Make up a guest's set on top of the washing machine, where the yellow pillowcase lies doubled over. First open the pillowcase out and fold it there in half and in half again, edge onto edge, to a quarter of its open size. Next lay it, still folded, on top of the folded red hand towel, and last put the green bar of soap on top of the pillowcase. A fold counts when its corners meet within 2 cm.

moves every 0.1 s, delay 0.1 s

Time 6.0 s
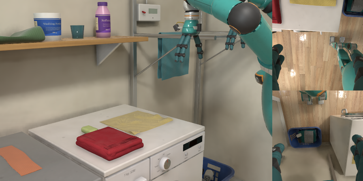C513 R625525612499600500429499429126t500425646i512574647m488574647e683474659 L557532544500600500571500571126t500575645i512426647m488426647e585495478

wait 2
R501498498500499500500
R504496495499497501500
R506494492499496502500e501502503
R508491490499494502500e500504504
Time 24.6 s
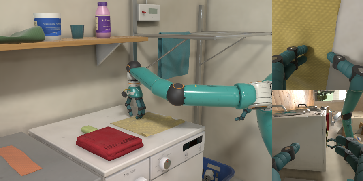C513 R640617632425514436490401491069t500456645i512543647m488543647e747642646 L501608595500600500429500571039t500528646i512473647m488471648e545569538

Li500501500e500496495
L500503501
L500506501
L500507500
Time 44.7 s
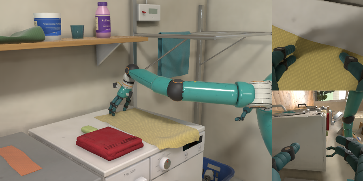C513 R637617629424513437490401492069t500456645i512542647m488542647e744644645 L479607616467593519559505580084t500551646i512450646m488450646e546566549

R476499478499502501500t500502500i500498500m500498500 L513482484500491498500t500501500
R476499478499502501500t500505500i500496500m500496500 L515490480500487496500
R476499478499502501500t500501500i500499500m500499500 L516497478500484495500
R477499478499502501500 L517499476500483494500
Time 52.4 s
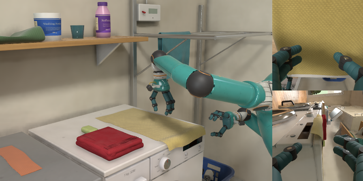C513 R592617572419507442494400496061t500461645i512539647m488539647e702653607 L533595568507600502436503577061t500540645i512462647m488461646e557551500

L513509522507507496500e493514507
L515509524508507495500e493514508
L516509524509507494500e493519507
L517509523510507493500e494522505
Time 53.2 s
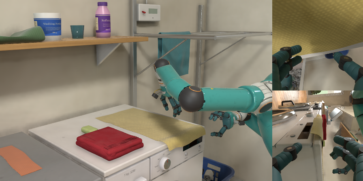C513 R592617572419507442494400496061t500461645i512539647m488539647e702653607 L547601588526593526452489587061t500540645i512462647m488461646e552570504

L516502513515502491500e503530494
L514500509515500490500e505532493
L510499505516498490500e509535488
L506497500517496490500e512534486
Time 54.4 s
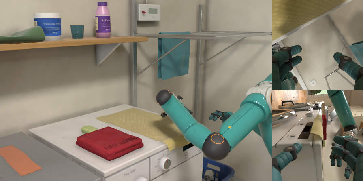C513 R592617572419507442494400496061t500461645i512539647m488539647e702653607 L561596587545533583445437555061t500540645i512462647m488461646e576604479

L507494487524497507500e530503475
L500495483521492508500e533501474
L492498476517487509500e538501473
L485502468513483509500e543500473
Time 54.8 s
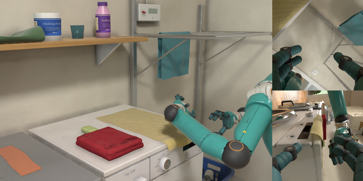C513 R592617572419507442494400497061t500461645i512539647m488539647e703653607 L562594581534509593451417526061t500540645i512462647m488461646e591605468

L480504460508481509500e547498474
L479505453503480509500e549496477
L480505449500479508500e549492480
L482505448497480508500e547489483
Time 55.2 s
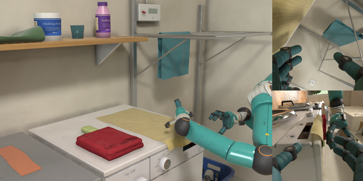C513 R592617572419507442494400497061t500461645i512539647m488539647e702653607 L553595562505503600459409504061t500540645i512462647m488461646e612602458

L486503448495481509500e546486486
L489500448495482509500e546484488
L493497450494483509500e543482491
L495496452493485509500e538482494
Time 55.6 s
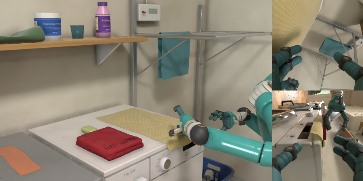C513 R592617572419507442494400497061t500461645i512539647m488539647e703653607 L547596539476508597471404501061t500540645i512462647m488461646e632595453

L497494456492487508500e535482496
L499493460492488507500e531482498
L501492465493489507500e527484500
L501492470493491506500e523484500
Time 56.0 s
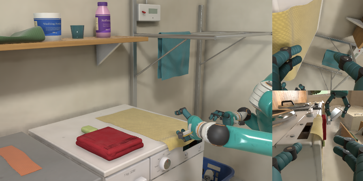C513 R592617572419507442494400497061t500461645i512539647m488539647e703653607 L545593521456516588481402508061t500540645i512462647m488461646e646588453

L502492475494492505500e520486501
Re501499500 L502493479495494504500e516490502
L502495485496496503500e511493501
L501497489497497502500e508494501
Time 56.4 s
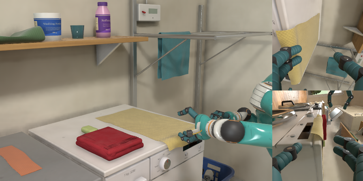C513 R592617572419507442494400496061t500461645i512539647m488539647e702653607 L546590510446520582487402515061t500540645i512462647m488461646e653582453

L501498494498498501500
hold
hold
hold
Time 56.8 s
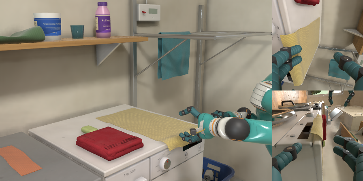C513 R592617572419507442494400497061t500461645i512539647m488539647e703653607 L546590508444521580488402517061t500540645i512462647m488461646e654581453

Re499502513
Re495503537
R500500500e492502552
R500501500e489498555
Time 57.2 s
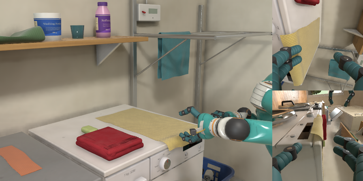C513 R592617572419507442494400496061t500461645i512539647m488539647e700654620 L546590508444521580488402517061t500540645i512462647m488461646e654581453

Re487494552
Re486490549
R500500500500500500500e485486546
Re484484542
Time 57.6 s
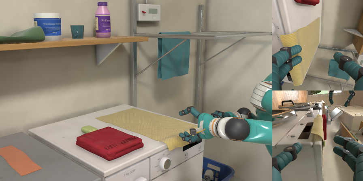C513 R592617572418507443494400496061t500461645i512539647m488539647e694650641 L546589508444521580488402517061t500540645i512462647m488461646e654581453

Re483483538
Re483481535
Re482479533
Re482478530
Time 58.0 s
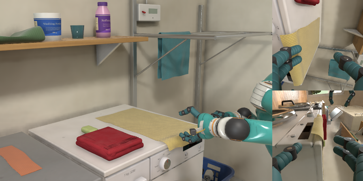C513 R592617572418507443494400496061t500461645i512539647m488539647e686642656 L546590508444521580488402517061t500540645i512462647m488461646e654581453

R500501500e482477527
Re481475526
Re480473523
R500500500e479471522
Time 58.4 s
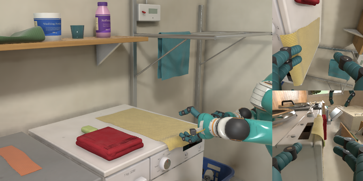C513 R592617572418507443494400496061t500461645i512539647m488539647e678631667 L546590508444521580488402517061t500540645i512462647m488461646e654581453

Re480472518
hold
hold
R501501500 L500500500
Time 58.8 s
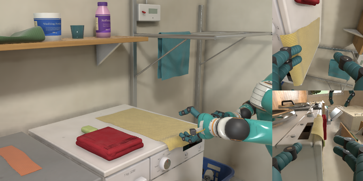C513 R592617572418507443494400497061t500461645i512539647m488539647e673624671 L546590508444521580488402517061t500540645i512462647m488461646e654581453

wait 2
Le500508502
Le497523504
Re497497502 L500501500e497534506
Le494536508
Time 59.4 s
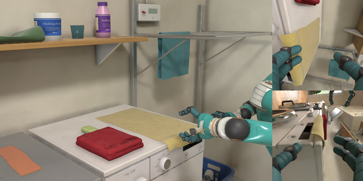C513 R592617572418507442494400497061t500461645i512539647m488539647e673624672 L546589508444521580488402517061t500540645i512462647m488461646e653590455

Le492539510
L500500500e488541513
Le485541515
L500501500e484538516
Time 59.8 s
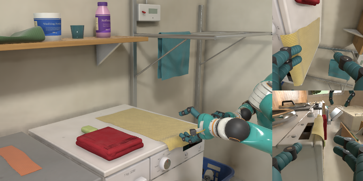C513 R592617572418507442494400496061t500461645i512539647m488539647e673623672 L546589508444521580489402517061t500540645i512462647m488461646e648607460

L500501501500500499500e481538518
Le477536520
Le475534521
Le472532523
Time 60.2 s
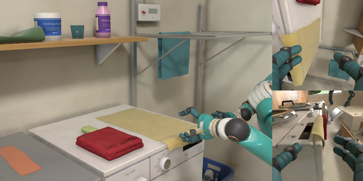C513 R592617572418507443494400496061t500461645i512539647m488539647e673624672 L546589508443521580488402517061t500540645i512462647m488461646e639623468

L500501501e469530525
Le466527527
Le464523528
L499500501e462519528
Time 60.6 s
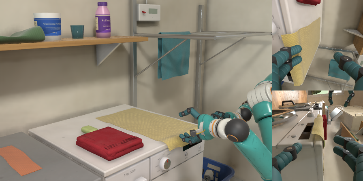C513 R592617572418507443494400496061t500461645i512539647m488539647e673623672 L546590508443521580488402517061t500540645i512462647m488461646e624635480

L499500501501501499500e464514526
Le479507515
L500500500500500500500
hold
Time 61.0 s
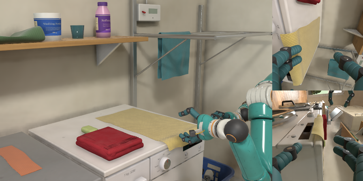C513 R592617572418507442494400496061t500461645i512539647m488539647e673624672 L546590508444521580488402517061t500540645i512462647m488461646e615639487

hold
R496500497 L500519502502500501500e520509507
R493500494 L500537504504499503500t500499500i500501500m500501500e530519522
R492500493 L501544504505498504500i500501500e526523534
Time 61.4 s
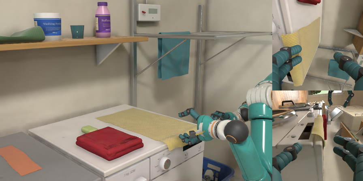C513 R591617571418507443494400496061t500461645i512539647m488539647e671624671 L546595508443518580489402515061t500540645i512462647m488461646e621643491

R492500493 L500543505505498504500i500501500e519521537
R491500494 L498539507505499503500i500499500e514516534
R492499493 L496531509504499502500i500499500e509511528
R492500493 L493522512e503507520
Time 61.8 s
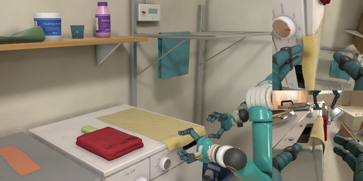C513 R588617568418507442494400497061t500461645i512539647m488539647e668624668 L545612511440509580495400507060t500539645i512462647m488462646e627650506

R493500494 L492514513e499505514
R495500496 L495506509
hold
hold
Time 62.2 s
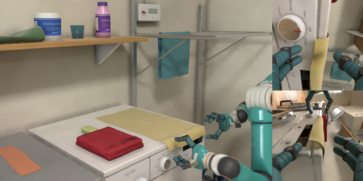C513 R585617566418507443494400497061t500461645i512539647m488539647e666624666 L543617515440508579495400506060t500539645i512461647m488462646e627651510

hold
R497500498t500503500i500498500m500498500 L499500503500497500500t500497500i500502500m500502500
R494500497t500511498i500492499m500492499 L499500506500493500500t500488498i500509499m500509499
R493500496t500505500i500495500m500495500 L498500507500492500500t500495500i500505500m500505500
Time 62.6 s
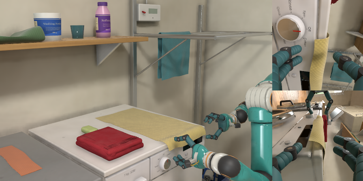C513 R584617565418507442494400497054t500465645i512536647m488536647e665624665 L542617516436508576495400506054t500535645i512464646m488465646e628652513

R493501496t500504500i500495500m500495500 L498500507500492500500t500497500i500505500m500505500
R493501495t500504500i500496500m500496500 L497500507t500494500i500505500m500505500
R493501495t500512498i500491499m500491499 L495499506t500483496i500513498m500512498
R492500494t500503500i500498500m500498500 L494500506t500497500i500503500m500503500
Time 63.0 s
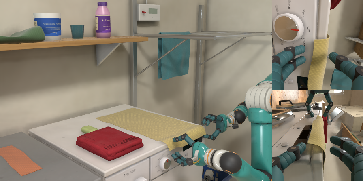C513 R581617563418507442494400497040t500472645i512529646m488529646e662624662 L541617518431508572494400506036t500525644i512472646m488473646e630653517

R492500493t500496501i500501500m500501500 L494500506t500506502i500497501m500497501
R492500492 L496500504i500494501
R492500492
R495500495 Lt500502500
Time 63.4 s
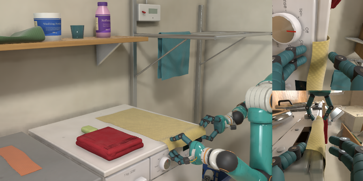C513 R577617560418507442494400497043t500469645i512530646m488530646e659624659 L539617520431508572494400505043t500530646i512470647m488470647e628653518

R498499499 L500499500
R500496500 L500495500
R500493500 L500491500
R500491500 L500489499
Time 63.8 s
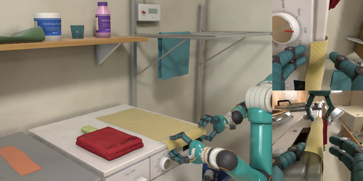C513 R577616559419507442494400497044t500469645i512530646m488530646e658623659 L539615520431508572494400505044t500531646i512469647m488470647e628653517

R500491500 L500489500e494499497
R500491500 L500489500e493499497
R500491500 L500490500e495499496
R500491500 L500494499e497499497
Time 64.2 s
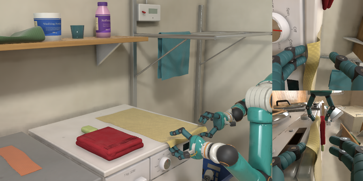C513 R577612559418507442494400497044t500469645i512530646m488530646e656620659 L539610520431508572494400505044t500531646i512469647m488470647e625652515

R500492501
R500495501
L500500501
hold
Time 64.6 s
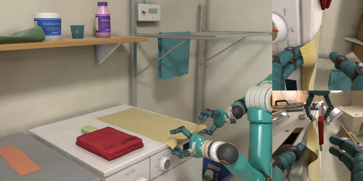C513 R577609560418507443494400497044t500469645i512530646m488530646e655618660 L539609520431508572494400505044t500531646i512469647m488470647e625652515

hold
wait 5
R498495499503502495500 L500497499
R497490498506504490500 L500493499
R497489497507505488500e471460498 L499492499
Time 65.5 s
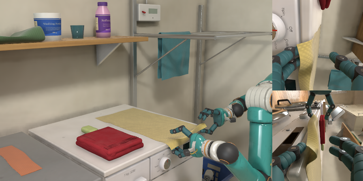C513 R576607559418515445487401493044t500469645i512530646m488530646e651612660 L539608520431508572494400505044t500531646i512469647m488470647e624652514

R497490497507505488500e473461495 L499492500
R497490498507504489500 L499492500
R497491499506504491500 L499493500
R496494501504502495500 L499494500
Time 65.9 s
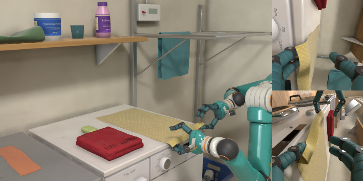C513 R575604559418533453471405485044t500469645i512530646m488530646e641598657 L539605520431508572494400505044t500531646i512469647m488470647e623652512

R495498503 L499496501
R495499505 L498497502
R495499505 L497499503
L497500503
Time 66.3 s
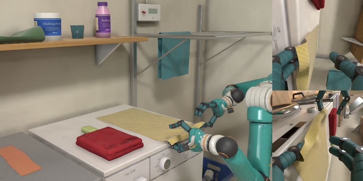C513 R573603560418534454470406483044t500469645i512530646m488530646e641596658 L538604521431508572494400505044t500531646i512469647m488470647e621651511

L497500502
hold
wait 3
R500501500t500505500i500496500m500496500 L500501501t500495500i500505500m500505500
R501502500 L501502501
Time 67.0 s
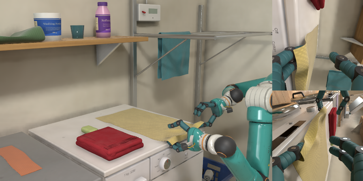C513 R572603560418534454470406483044t500469645i512530646m488530646e641596658 L537604521431508572494400505044t500531646i512470646m488470647e621651511

R501503501t500505500i500496500m500496500 L501502501t500495500i500505500m500505500
R501503501t500505500i500496500m500496500 L500503500t500495500i500505500m500505500
R501503500t500505500i500496500m500496500 L500503500t500495500i500505500m500505500
R501503500t500505500i500496500m500496500 L500503500t500495500i500504500m500505500
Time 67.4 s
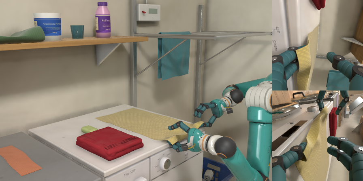C513 R573604561418534454470406483032t500476645i512525646m488525646e641597658 L537605521431508572494400505031t500524646i512476646m488477647e622652512

R501503500t500505500i500496500m500496500 L500503500t500495500i500504500m500505500
R501503501t500505500i500496500m500496500 L500503500t500495500i500504500m500505500
R501503501t500505500i500496500m500496500 L501503500t500495500i500504500m500505500
R501503501t500505500i500496500m500496500 L501504499t500495500i500504500m500505500
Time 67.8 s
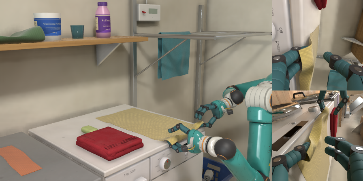C513 R573606561418534454470406483021t500482645i512520646m488520646e642598658 L537606521431508572494400505019t500518646i512481646m488482647e623652513

R501503500t500505500i500496500m500496500 L500504499t500495500i500504500m500505500
R501503500t500505500i500496500m500496500 L500503500t500495500i500504500m500505500
R501503500t500505500i500496500m500496500 L500503500t500495500i500504500m500505500
R501503501t500505500i500496500m500496500 L500503500t500495500i500504500m500505500
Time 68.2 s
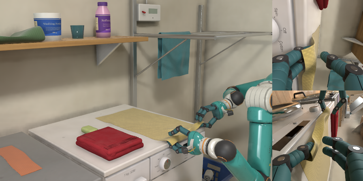C513 R574607561418534454470406483010t500488645i512516646m488516646e642599659 L538607521431508572494400505008t500512646i512486646m488488647e624652514

R501503501t500505500i500496500m500496500 L500503500t500495500i500504500m500505500
R500503501t500505500i500496500m500496500 L500503500t500495500i500504501m500506500
R500502500t500505500i500496500m500496500 L500502500t500495500i500504501m500506500
Rt500505500i500496500m500496500 Lt500495500i500504501m500506500
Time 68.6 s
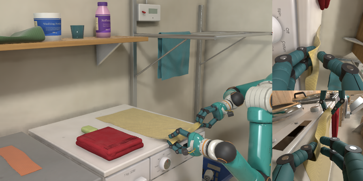C513 R574608561418534454470406483000t500494646i512511646m488511646e643600659 L538609521431508572494400505000t500507646i512491647m488493647e624652514

Rt500505500i500495500m500495500 Lt500495500i500506500m500507499
Rt500502499i500494499m500494499 Lt500497499i500507499
Ri500493499m500493499 Lt500494497i500504498m500507497
Ri500492499m500492499 Lt500488494i500508496m500511495
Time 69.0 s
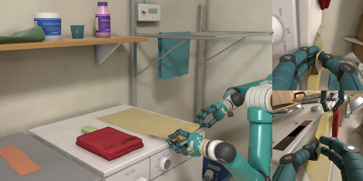C513 R574608561418534454470406483000t500493647i512511648m488510648e643600659 L538609521431508572494400505000t500507647i512494648m488494649e624652514

Ri500492499m500492499 Lt500483492i500511494m500514493
Ri500491498m500491498 Lt500482491i500512494m500515493
Rt500508497i500494497m500494497
Rt500514494i500490495m500490495
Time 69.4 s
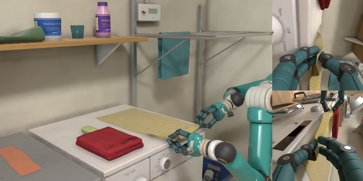C513 R574608561418534454470406483000t500491647i512507649m488507649e643600659 L538609521431508572494400505000t500506647i512495647m488495648e624652514

Rt500518491i500487493m500487493
Rt500518491i500486493m500486493
hold
Ri500486494
